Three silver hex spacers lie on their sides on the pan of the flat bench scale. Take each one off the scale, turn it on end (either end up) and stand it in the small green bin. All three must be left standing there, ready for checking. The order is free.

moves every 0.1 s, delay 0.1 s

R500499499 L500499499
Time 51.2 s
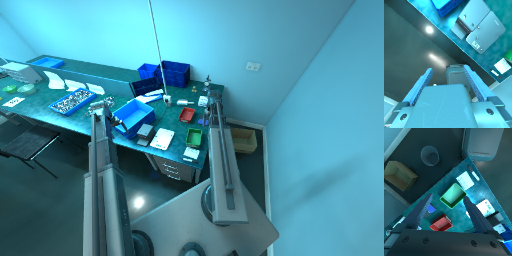C552 R531679399500600500411500454080e530616373 L380679374500600500589500547080e392616351

R499499500500499499500
R498498501501497498497 L501499498501502499500
R496498503501494497500 L501498496502504498500
R494498506501491496494 L501498493503505497500
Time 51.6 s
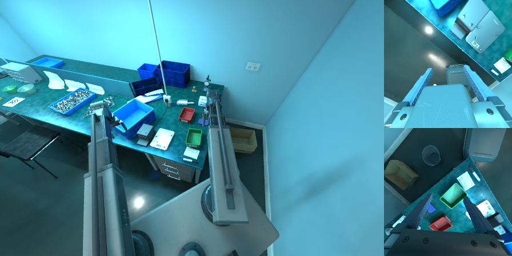C552 R530679400502600501414502449078e528616374 L381679373501600501590498544080e391616350

R492498509501488494500 L500498491504506496500
R490497510502485493497 L499498490504508495500
R488497510502484492500 L500497489505509495500
R487496511502483491497 L502497489506509495500
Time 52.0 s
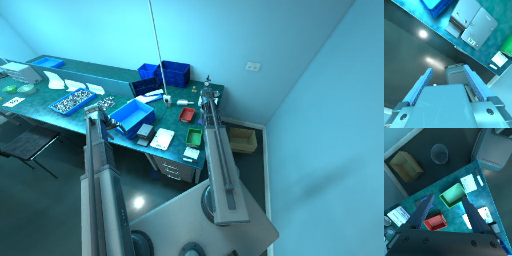C552 R525678404512599504427512433071e519616376 L381678369509599507594490533080e388616343

R487495512501483491500 L502496490506508495500
R486495512501484492496 L502496491506508495500
R484495512501484492500 L502495491506508496500
R484494512501484492497 L502495491507508497500
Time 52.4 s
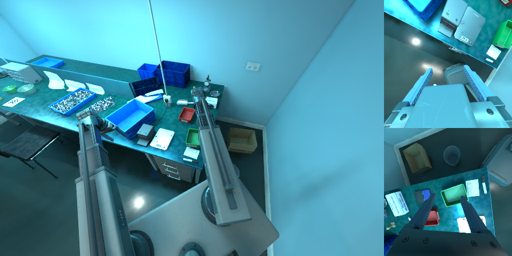C552 R519677410523597510448521417064e509616378 L382677366517598514596480520080e385616335

R484493512501483491500 L502495492507508497500
R483492511501483491497 L502494492507508497500
R482492511501484491500 L501494492507508497500
R481492512501484491497 L500493491508508497500
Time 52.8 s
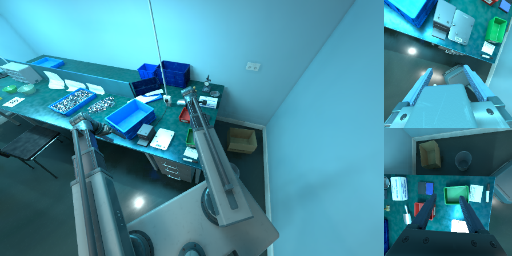C552 R511674416533593519475528407058e497616379 L382675362524595522597475505080e382616328

R480491512501484491500 L501493492508508498500
R479490511501484491497 L501493492509508498500
R479490511501484491500 L501492492509507498500
R477489511501484490497 L501492492509507499500
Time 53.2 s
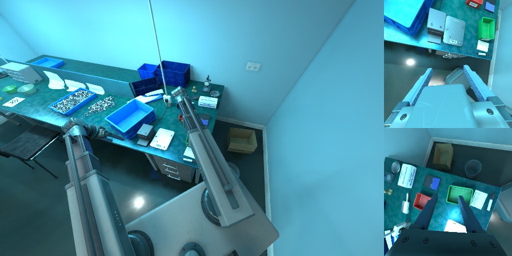C552 R502670421540587529502530405052e486616379 L382673359530590531595472490080e379616320

R476489509501484490500 L502491492509507499500
R475489508501484491497 L501491493509507499500
R474488508501484490500 L501491493509507500500
R473488508501485490496 L502490493510506500500
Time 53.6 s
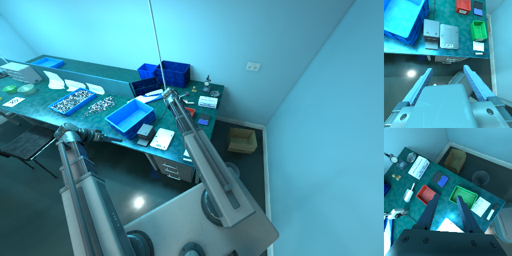C552 R491666426545580540530529409046e474616378 L383669357534585539593474476080e378616313

R473487507501485490500 L502490493510506500500
R472487506501485489497 L501490493510506501500
R471486504501485489500 L500489493510506501500
R470486503501485489497 L500489493510506501500
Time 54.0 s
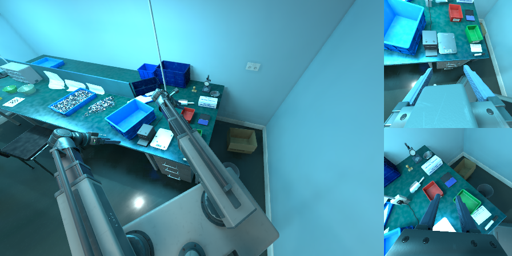C552 R478661429547572551554523419039e462616375 L383665354537579549591479464080e377616305

R469486502501485489500 L500488493510505502500
R468485503501485488497 L501488493511505503500
R467484502502486488500 L501488493511505503500
R467484501502486489500 L501488493510504503500
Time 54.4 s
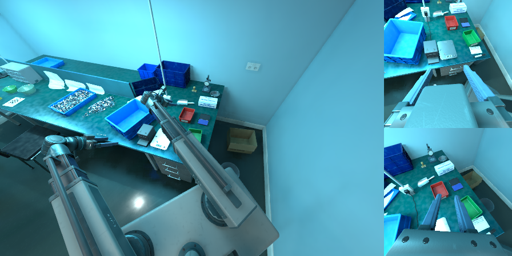C552 R463655430546563563574512434033e450616370 L383661351539572558588489454080e377616298

R469486500502487489500 L501488494510504502500
R473487500501489491497 L501489494509503502500
R479489500501492493500 L500492495506502502500
R486492500501495495500 L501494496504502502500
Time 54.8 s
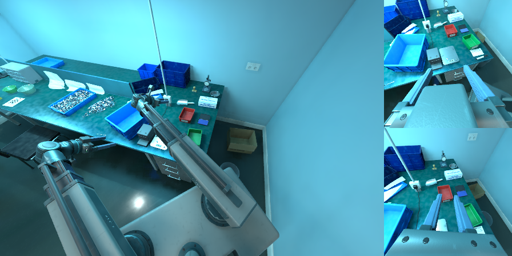C552 R451650430543555572585502447030e441616367 L383657349539566564586498449080e377616292

R493495500501497497500 L501496498
hold
L501498499500500500500
hold
hold
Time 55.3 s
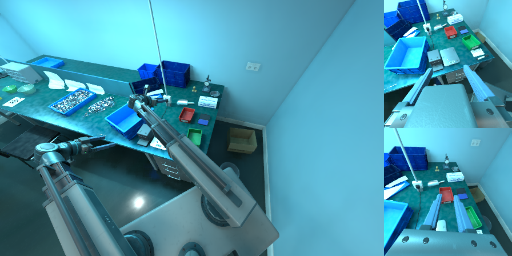C552 R449649431543553573586500449030e440616366 L383656349540565565586500448080e377616292

hold
hold
R503498498 L502498498
hold
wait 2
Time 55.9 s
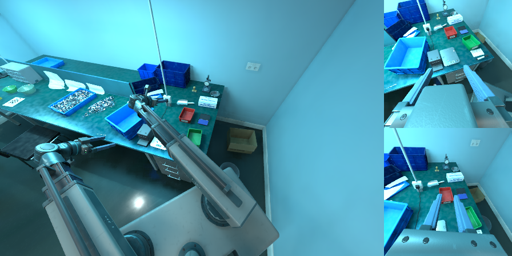C552 R449649430543553573586500449030e440616366 L383656348540564565586500448080e378616291

hold
R501501499 L501500499
R501504499e500506500 L501504499e500506500
R501509499e500510500 L501509499e500510500
R501513499e500515500 L501513499e500515499
R501517499e500518500 L501516499e500518499
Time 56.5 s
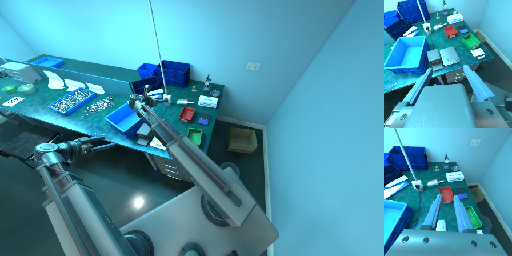C552 R449649430543553573586500449030e440617366 L383656348540565565586500448080e377617291

R501520499e501520500 L501520499e501520500
R501524499e501522501 L501523499e501522501
R501527499e502522502 L501526499e502522502
R501526499e501522501 L501525499501500500500e502522501
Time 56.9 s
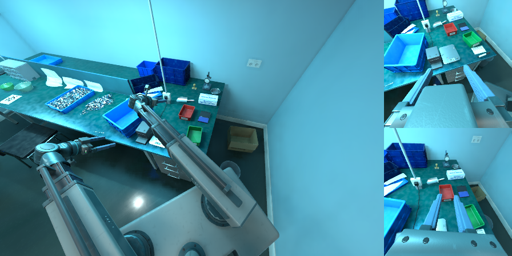C552 R449650430543554573586500449030e440617366 L383657348539565565586500448080e378617292

R501524499e501522501 L501524499e501522501
R501522499e501521500 L501523499e501521500
R501524499e501522500 L501524499e501522501
R501524499e501522500 L501523500e500522501
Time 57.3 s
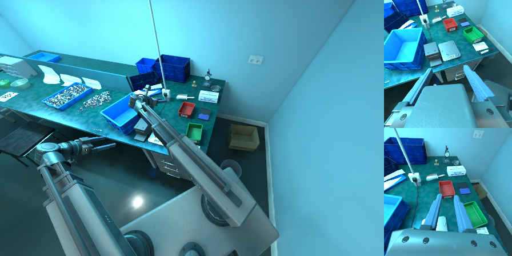C552 R449650430542554572586500449030e440617366 L383657348539566564586500448080e378617292

R501523499e501522500 L501523499e500522501
R501523499e500522500 L501523499e500522500
R501523499e500522500 L501523499e500522500
R501523499e500521500 L501523499e501521501
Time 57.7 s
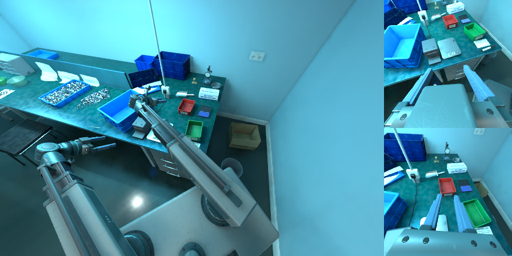C552 R449650430542555572586500449030e440617366 L383657348539566565586500448080e378617292

R501523499e501521500 L501524499e501521501
R501524499e500522500 L501524499e501522501
R501523499e500522500 L501523499e500522500
R501523499e500521500 L501523499e500521500
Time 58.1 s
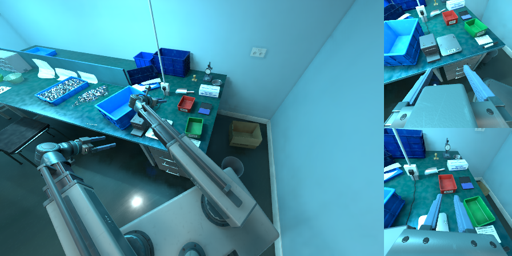C552 R450650430542555572586500449030e440617366 L383657348539566564586500448080e378617292

R500522499e500521500 L501523499e500521500
R501523499e500521500 L501524499e500521501
R501523499e501521500 L501523499e500521500
R501523499e501522500 L501523499e500522500
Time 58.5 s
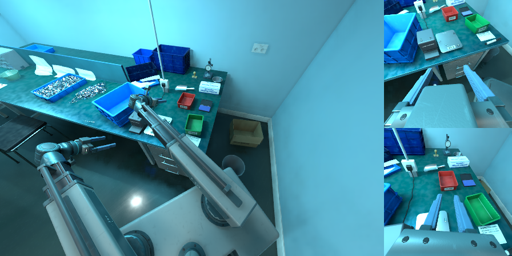C552 R450650430542555572586500449030e440617366 L383657348539566564586500448080e378617292

R501524499e501522500 L501524499e500522501
R501523499e501522500 L501523499e500522500
R501523500e500521500 L501523500e500521501
R500522499e500521500 L501522500e500521500
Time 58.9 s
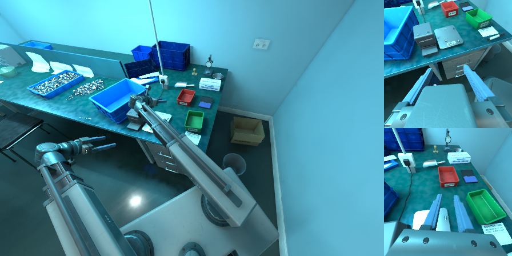C552 R450650430542554572586500449030e440617366 L383657348539566565586500448080e378617292

R501521499e500522499 L501522499e500522500
R501519499e500521499 L500519499e499521499
R501515499e500520499 L500515499e499520498
R501510500e500513499 L501510499e499513499
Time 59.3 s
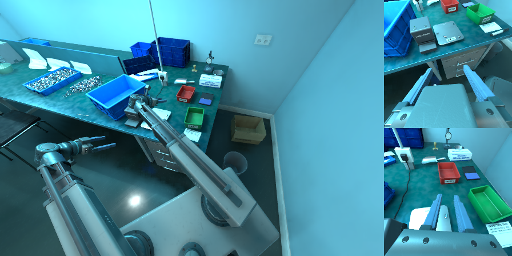C552 R449649430543553573586500449030e440617366 L383656348539565565586500448080e377617291

R501505499e500507500 L501505499e500507500
hold
hold
hold
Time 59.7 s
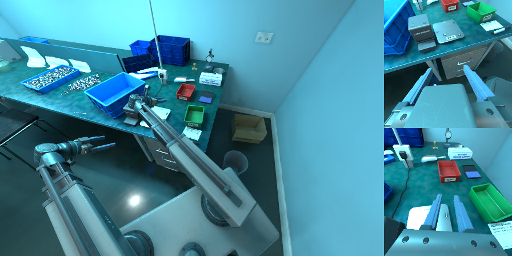C552 R449649430543553573586500449030e440616366 L383656348540564566586500448080e377616291

R501499499500499500500 L501499499
R502499499500497500500
R503499499500497500500
R502499499500497500500
hold
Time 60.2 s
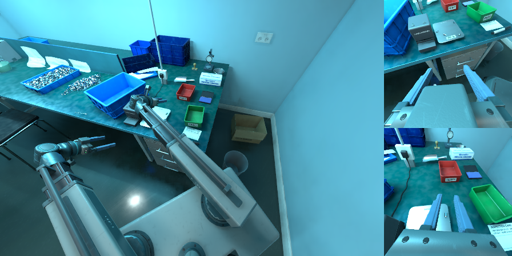C552 R450649430540553574588500452030e442616364 L383656348540564565586500448080e378616291

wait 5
R500499499
hold
hold
hold
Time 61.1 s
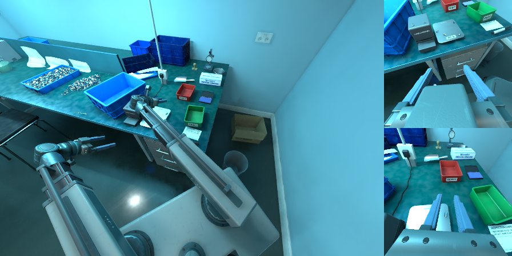C552 R450649430540553575588500453030e442616364 L383656348540564565586500448080e378616291

R501500499 L501500500
R501505499e500507499 L501505500e500507500
R501513499e500514500 L501513499e500514500
R501520499e500520500 L501520499e500520500
R501525499e501522501 L500525499e501522501
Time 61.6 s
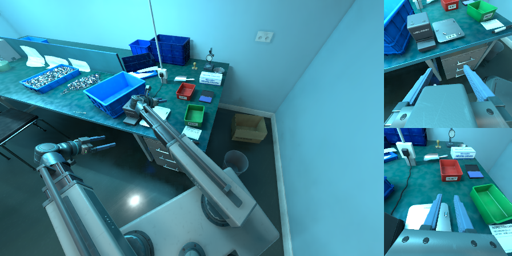C552 R450649430540553575588500453030e442617364 L383656348540564565586500448080e378617291

R501527500e501522502 L500527499e501522502
R501526500e501522502 L501526499e501522502
R500524499e500522501 L501524500e501522501
R500523499e500522500 L501523500e500522501
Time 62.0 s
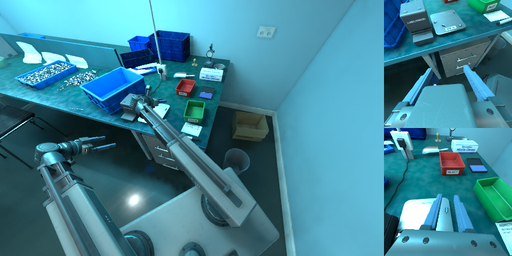C552 R450650430539555574588500453030e442617365 L383657348539566564586500448080e378617292

R501523499e500522500 L501523499e500522500
R501522499e500522500 L501523499e500522500
R501521499e500522500 L501522499e500522500
R501518500e499522499 L500518499e499522499
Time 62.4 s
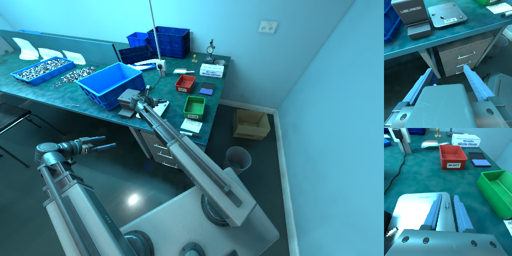C552 R450650430539554574588500453030e442617365 L383657348539566565586500448080e378617292

R501511500e499516499 L500511499e499516498
R500503499
hold
L501498500
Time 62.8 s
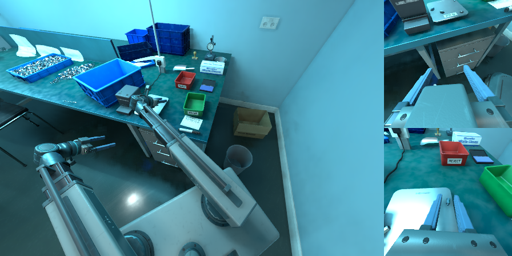C552 R450649430540553575588500453030e442616364 L383656348540564566586500448080e377616291

hold
hold
R501500499 L501500499
R501504499e500505500 L501504499e500505500
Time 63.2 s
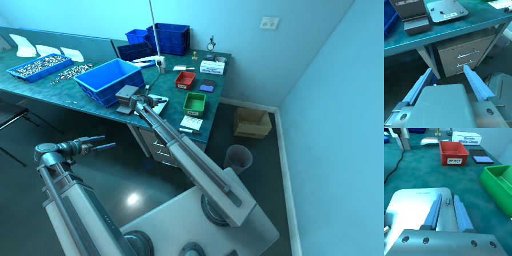C552 R450649430540553575588500453030e442616364 L383656348540564565586500448080e378616291

R501508500e500510500 L500508499e500510500
R501509500e500510500 L500509499e500510500
hold
hold
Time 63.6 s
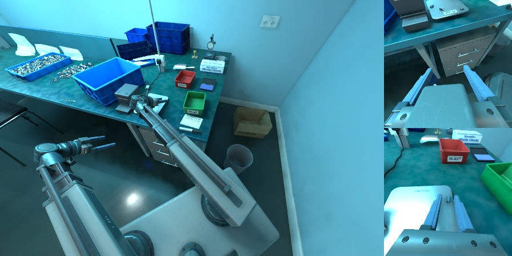C552 R450649430540553575588500453030e442616364 L383656348540564565586500448080e377616291

L501498500
hold
hold
R501499499500500500496
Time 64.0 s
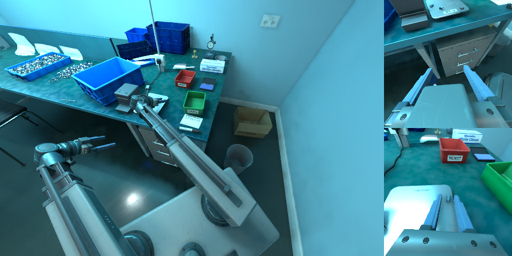C552 R450649430540553575588500453030e442616364 L383656348540564565586500448080e377616291

hold
hold
R501499499500500500496
hold
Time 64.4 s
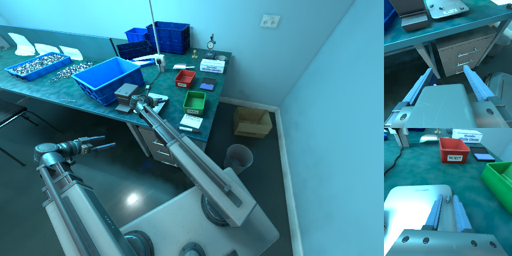C552 R450649430540553575588500453024e442616364 L383656348540564565586500448080e377616291

R501499499500500501496
hold
R501499500500500500496
hold
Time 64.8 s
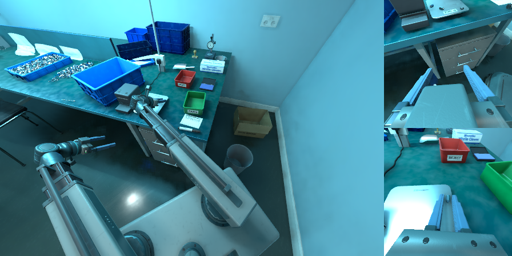C552 R450649430539553575588500453016e443616364 L383656348540564565586500448080e377616291

R501499500500500500496
hold
R500499499500500500497
hold
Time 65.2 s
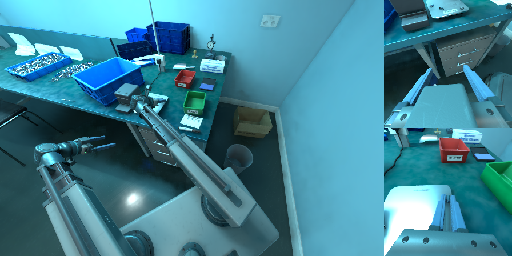C552 R450649430539553575588500453011e443616364 L383656348540564565586500448080e377616291

hold
R501499499500500500497
hold
hold
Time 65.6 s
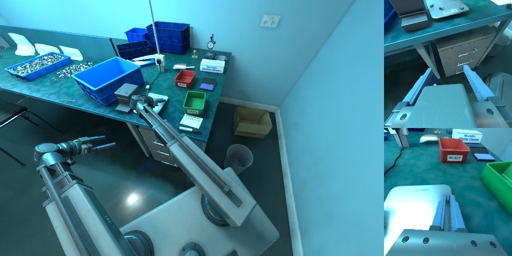C552 R450649430540553575588500453010e442616364 L383656348540564565586500448080e377616291

R501497500 L501497499
R501493500e500494500 L501493499e500494500
R501486499e500488500 L500486499e500488500
R500479499e500482499 L500479500e499482500
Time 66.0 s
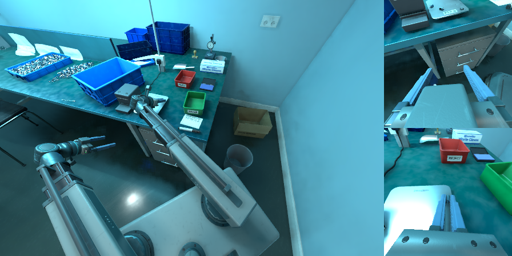C552 R450649430540553575588500453010e443615364 L383656348540564565586500448080e377615291

R500473499e499478499 L501473500e499478499
R501469500e499478498 L501469499e499478498
R501470500e500478498 L501470499e499478498
R501474499e500478500 L501474500e500478500
